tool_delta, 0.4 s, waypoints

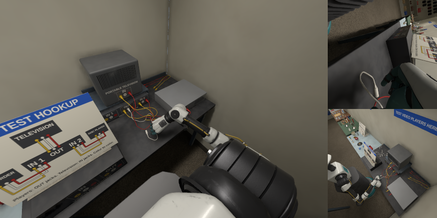R -51 614 395, -42 83 37, -66 0 -75, 30, tips 15 16 124, 15 78 125, 6 44 74, -10 40 66, -21 39 60. Base. Head -38 45. Camera 668, 1 73 69, 100 -1 0

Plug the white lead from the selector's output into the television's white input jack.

R477514489513496517499t500500500i500500500m500500500r500500500l501500500 B500500500
